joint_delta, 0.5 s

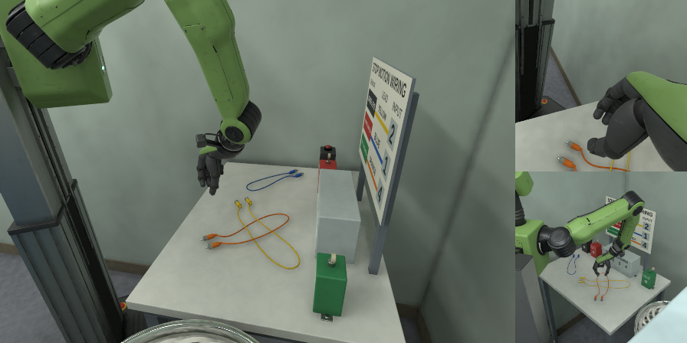R joints -59 134 108 40 49, 335 -267 1059, -16 2 -99, -16 99 4, 28, tips 15 25 125, 24 68 125, 7 68 125, -10 40 67. Torso joints 864. Base. Camera 247 -891 1406, 30 84 -45, 94 -34 -2

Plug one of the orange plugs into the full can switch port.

R501501501499501499t500500500i500500500m500500500r500500500 T442 B500500500
